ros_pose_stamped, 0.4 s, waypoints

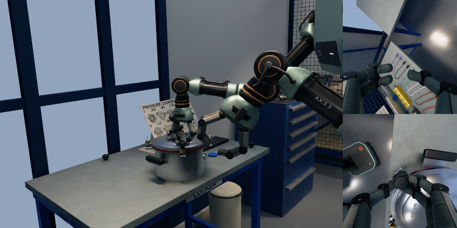R 598 -190 191, -1 -1 -100, 94 -35 0, 16, tips 0 -17 144, 12 22 147, -12 12 145. L 437 280 320, 58 0 -81, -81 0 -58, 25, tips 0 22 130, 12 -20 131, -12 -20 130. Base. Camera 368 983 556, 22 -95 -20, -97 -22 -4
right_pose: {position: {x: 0.5977, y: -0.1896, z: 0.1905}, orientation: {x: 0.823, y: 0.569, z: -0.005, w: 0.001}}
right_gripper: {position: 0.0162}
right_thumb: {thumb_x: 0.0000, thumb_y: -0.0165, thumb_z: 0.1438}
right_index: {index_x: 0.0115, index_y: 0.0215, index_z: 0.1465}
right_middle: {middle_x: -0.0115, middle_y: 0.0119, middle_z: 0.1448}
left_pose: {position: {x: 0.4372, y: 0.2801, z: 0.3196}, orientation: {x: -0.672, y: 0.674, z: -0.216, w: 0.215}}
left_gripper: {position: 0.0248}
left_thumb: {thumb_x: 0.0000, thumb_y: 0.0217, thumb_z: 0.1299}
left_index: {index_x: 0.0115, index_y: -0.0204, index_z: 0.1305}
left_middle: {middle_x: -0.0115, middle_y: -0.0200, middle_z: 0.1301}
base: {forward: 0.0000, left: 0.0000, turn_left: 0.000}

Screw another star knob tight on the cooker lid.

right_pose: {position: {x: 0.5995, y: -0.1868, z: 0.1910}, orientation: {x: 0.815, y: 0.579, z: -0.001, w: 0.003}}
right_gripper: {position: 0.0207}
right_thumb: {thumb_x: 0.0000, thumb_y: -0.0195, thumb_z: 0.1442}
right_index: {index_x: 0.0115, index_y: 0.0245, index_z: 0.1471}
right_middle: {middle_x: -0.0115, middle_y: 0.0148, middle_z: 0.1453}
left_pose: {position: {x: 0.4373, y: 0.2810, z: 0.3194}, orientation: {x: -0.673, y: 0.674, z: -0.217, w: 0.215}}
left_thumb: {thumb_x: 0.0000, thumb_y: 0.0224, thumb_z: 0.1299}
left_index: {index_x: 0.0115, index_y: -0.0205, index_z: 0.1304}
left_middle: {middle_x: -0.0115, middle_y: -0.0201, middle_z: 0.1300}
base: {forward: -0.0001, left: 0.0003, turn_left: 0.001}
